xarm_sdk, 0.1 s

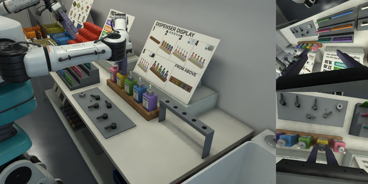R 575 -154 945, 0 0 -100, 31 95 0, 29. L 540 174 1090, 21 -60 -77, 41 77 -48, 128. Base. Camera -177 -895 1445, 66 55 -51, 64 -77 0
right.set_servo_cartesian([574.9, -154.3, 945.2, 180.0, -0.1, 162.1])
right.set_gripper_position(195)
left.set_servo_cartesian([539.5, 173.7, 1090.3, -148.2, 24.3, 166.1])
left.set_gripper_position(850)
base.move(0.0, 0.0, 0.0)

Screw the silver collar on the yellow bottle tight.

right.set_servo_cartesian([575.0, -154.3, 944.5, 180.0, -0.1, 152.1])
right.set_gripper_position(169)
left.set_servo_cartesian([539.7, 173.7, 1090.2, -148.2, 24.3, 166.1])
base.move(-0.1, 0.1, 0.0)
